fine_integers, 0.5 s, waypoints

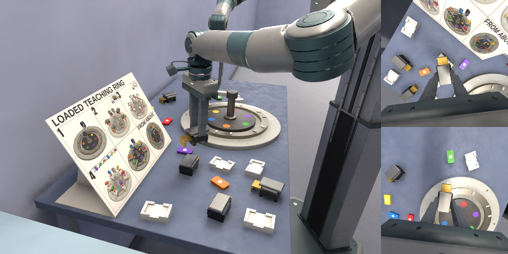R 402 -335 150, 1 0 -100, -91 41 -1, 38. L 572 116 149, 1 0 -100, 32 -95 0, 38. Base. Camera 730 850 546, -16 -87 -46, -98 17 1
40187,-33452,14986,-16981,26383,-122,3802,57166,11574,14909,-30963,-5171,-111,3804,0,0,0

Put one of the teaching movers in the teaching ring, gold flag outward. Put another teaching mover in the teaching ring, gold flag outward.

29804,-31156,9979,-16519,26725,45,2876,46861,-761,14128,-28265,-13630,-44,2892,3,3,0
